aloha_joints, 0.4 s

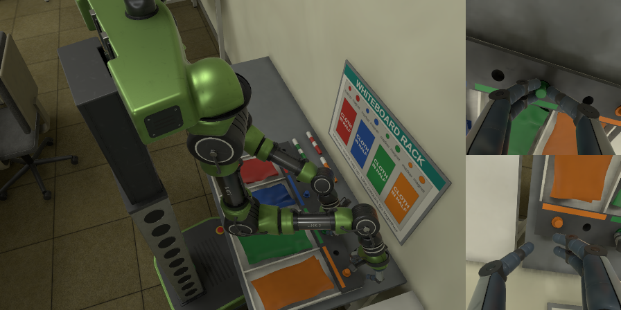R joints 35 0 102 -31 -76 -128, 400 -510 116, 0 0 -100, -8 100 0, 29, tips 0 -24 146, 12 23 147, -12 23 146. L joints -55 35 40 31 -44 130, 412 -318 53, 0 0 -100, 3 -100 0, 9, tips 0 13 146, 12 -13 147, -12 -13 146. Torso joints 707. Base. Camera -95 -694 1227, 25 57 -78, 88 -46 -6
[-0.958, 0.619, 0.697, 0.533, -0.776, 2.272, 0.07, 0.000, 0.013, 0.146, 0.012, -0.013, 0.147, -0.012, -0.013, 0.146, 0.607, 0.001, 1.774, -0.539, -1.326, -2.243, 0.23, 0.000, -0.024, 0.146, 0.012, 0.023, 0.147, -0.012, 0.023, 0.146, 0.707, 0.000, 0.000, 0.000]

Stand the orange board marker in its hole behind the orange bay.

[-0.958, 0.619, 0.697, 0.533, -0.776, 2.272, 0.28, 0.000, 0.027, 0.146, 0.012, -0.026, 0.147, -0.012, -0.026, 0.146, 0.607, 0.002, 1.774, -0.539, -1.326, -2.243, 0.23, 0.000, -0.024, 0.146, 0.012, 0.023, 0.147, -0.012, 0.023, 0.147, 0.707, 0.000, 0.000, 0.000]
